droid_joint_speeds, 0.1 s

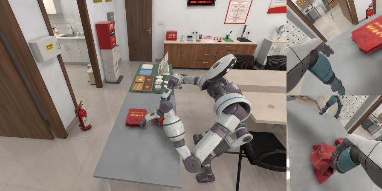R joints 68 64 -28 144 -112 77 -154, 518 -177 157, 2 3 -100, 78 63 3, 0, tips 23 51 151, 31 72 154, 7 70 153. L joints 73 25 -25 126 27 -115 38, 681 137 164, 0 0 -100, -100 0 0, 119, tips 21 14 152, 30 -130 154, 6 -130 154. Torso joints 351. Base. Camera 721 1040 1075, 1 -83 -55, -100 0 -2

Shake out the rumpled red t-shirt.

[0.35, -0.28, -0.12, -0.12, 0.05, 0.30, 0.05, 1.00, 0.001, 0.015, -0.008, 0.000, 0.000, 0.000, 0.000, 0.000, 0.000, -0.01, 0.00, 0.01, -0.02, 0.01, 0.02, -0.01, 0.00, 0.000, 0.000, 0.000, 0.000, 0.000, 0.000, 0.000, 0.000, 0.000, 0.000, 0.000, 0.000, 0.00]
